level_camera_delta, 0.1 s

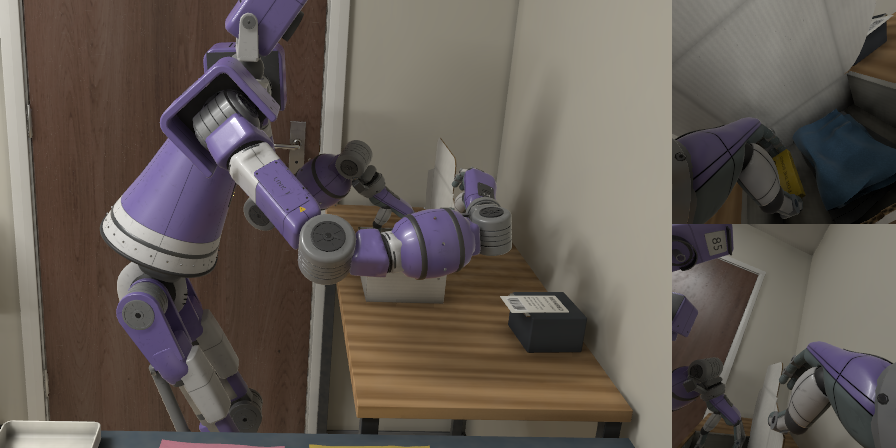R 264 494 1593, -23 51 83, 26 -79 56, 42, tips 15 18 124, 21 75 125, 4 75 125, -12 76 121. L 174 687 1821, 0 100 1, -100 0 -9, 65, tips 15 -9 124, 21 -88 125, 4 -90 125, -12 -90 122. Base. Camera 748, 2 33 94, 100 -6 0

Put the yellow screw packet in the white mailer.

R500500500500500500501t500500500i500500500m500500500r500500500 L500506500500500500486t500482498i500509500m500505500r500503500 B500500500
